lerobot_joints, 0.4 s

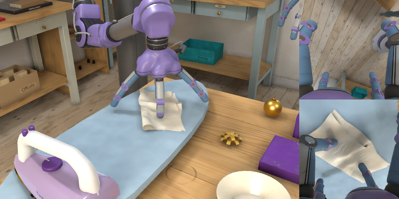R joints 25 13 89 75 -150 101, 603 -350 68, 1 0 -100, 78 -63 1, 87, tips 0 -52 178, 137 0 165, -1 54 178, -136 0 165. L joints 54 0 61 116 153 -154, 736 258 194, 0 0 -100, 0 -100 0, 195, tips 0 110 179, 110 0 179, 0 -110 179, -110 0 179. Camera 1244 -911 551, -68 55 -48, 65 76 -4
{"right_j1.pos": 25.2, "right_j2.pos": 12.9, "right_j3.pos": 88.8, "right_j4.pos": 74.8, "right_j5.pos": -150.1, "right_j6.pos": 100.6, "right_grip.pos": 44, "right_thumb_x.pos": 0.0, "right_thumb_y.pos": -52.2, "right_thumb_z.pos": 177.9, "right_index_x.pos": 136.8, "right_index_y.pos": 0.0, "right_index_z.pos": 164.9, "right_middle_x.pos": -1.2, "right_middle_y.pos": 54.2, "right_middle_z.pos": 177.9, "right_ring_x.pos": -136.3, "right_ring_y.pos": 0.0, "right_ring_z.pos": 165.1, "left_j1.pos": 54.0, "left_j2.pos": 0.0, "left_j3.pos": 60.7, "left_j4.pos": 115.7, "left_j5.pos": 153.0, "left_j6.pos": -154.3, "left_grip.pos": 100, "left_thumb_x.pos": 0.0, "left_thumb_y.pos": 109.8, "left_thumb_z.pos": 178.8, "left_index_x.pos": 109.9, "left_index_y.pos": 0.0, "left_index_z.pos": 178.8, "left_middle_x.pos": 0.0, "left_middle_y.pos": -109.9, "left_middle_z.pos": 178.8, "left_ring_x.pos": -109.9, "left_ring_y.pos": 0.0, "left_ring_z.pos": 178.8}

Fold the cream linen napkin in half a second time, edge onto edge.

{"right_j1.pos": 23.6, "right_j2.pos": 13.8, "right_j3.pos": 90.4, "right_j4.pos": 77.4, "right_j5.pos": -151.3, "right_j6.pos": 84.3, "right_grip.pos": 45, "right_thumb_x.pos": 0.0, "right_thumb_y.pos": -53.2, "right_thumb_z.pos": 178.4, "right_index_x.pos": 141.6, "right_index_y.pos": 0.0, "right_index_z.pos": 161.2, "right_middle_x.pos": -0.1, "right_middle_y.pos": 53.5, "right_middle_z.pos": 178.4, "right_ring_x.pos": -141.5, "right_ring_y.pos": 0.0, "right_ring_z.pos": 161.3, "left_j1.pos": 54.0, "left_j2.pos": 0.0, "left_j3.pos": 60.6, "left_j4.pos": 115.7, "left_j5.pos": 152.9, "left_j6.pos": -154.2, "left_grip.pos": 100, "left_thumb_x.pos": 0.0, "left_thumb_y.pos": 109.8, "left_thumb_z.pos": 178.8, "left_index_x.pos": 109.9, "left_index_y.pos": 0.0, "left_index_z.pos": 178.8, "left_middle_x.pos": 0.0, "left_middle_y.pos": -109.9, "left_middle_z.pos": 178.8, "left_ring_x.pos": -109.9, "left_ring_y.pos": 0.0, "left_ring_z.pos": 178.8}
